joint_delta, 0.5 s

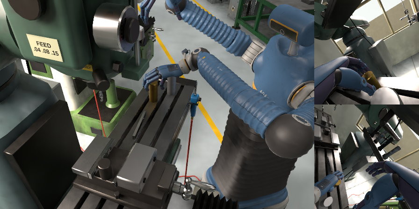R joints 124 30 -63 95 -96 113 -118, 626 -95 358, 0 0 -100, 100 0 0, 116, tips 15 -27 139, 23 111 142, 6 111 142, -11 111 137. L joints 123 32 -96 122 51 -79 108, 674 -46 79, 41 -25 -88, -91 -11 -39, 71, tips 15 1 143, 23 -84 142, 6 -84 142, -10 -85 137. Torso joints 275. Camera 907 831 733, -21 -74 -64, -96 27 0

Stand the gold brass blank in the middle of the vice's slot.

L499500500500500500500480t500489501i500512500m500513500r500512500
